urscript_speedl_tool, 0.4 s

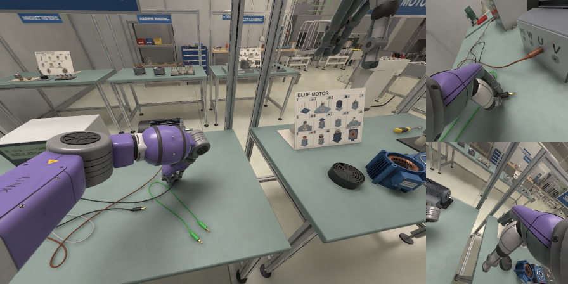R 217 33 278, 0 100 0, 5 0 100, 96, tips 15 -12 123, 21 106 124, 4 106 125, -13 107 122. L -158 500 376, -1 100 5, 97 0 25, 8, tips 13 -37 123, 24 -58 126, 6 -62 124, -10 -42 58. Base. Camera 520, 0 63 78, 100 0 0

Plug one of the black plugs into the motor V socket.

speedl(in_tool([0.000, 0.000, 0.000, 0.00, 0.00, 0.00]), a=5) # right
rq_move(0) # right
set_thumb([0.000, 0.000, 0.000]) # right
set_index([0.000, 0.000, 0.000]) # right
set_middle([0.000, 0.000, 0.000]) # right
set_ring([0.000, 0.000, 0.000]) # right
speedl(in_tool([-0.016, -0.009, -0.086, -0.01, 0.00, 0.19]), a=5) # left
rq_move(192) # left
set_thumb([0.000, 0.015, 0.005]) # left
set_index([0.000, -0.013, 0.003]) # left
set_middle([0.000, -0.003, 0.003]) # left
set_ring([0.000, 0.005, 0.011]) # left
set_base([0.000, 0.000, 0.000])
